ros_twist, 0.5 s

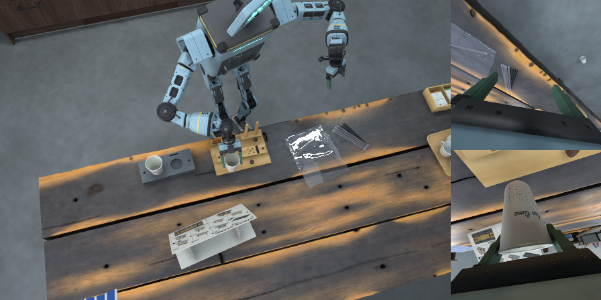R 563 -327 918, 67 -21 -71, 30 95 0, 82. L 445 404 997, 33 8 -94, -26 96 -1, 110. Base. Camera 1168 -717 2741, -35 20 -92, 50 87 0

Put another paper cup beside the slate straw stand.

right_twist: {linear: {x: -0.140, y: -0.196, z: 0.001}, angular: {x: 0.00, y: 0.01, z: -0.36}}
right_gripper: {position: 0.078}
left_twist: {linear: {x: 0.000, y: 0.000, z: 0.000}, angular: {x: 0.00, y: 0.00, z: 0.00}}
left_gripper: {position: 0.110}
cmd_vel: {linear: {x: 0.000, y: 0.000}, angular: {z: 0.000}}
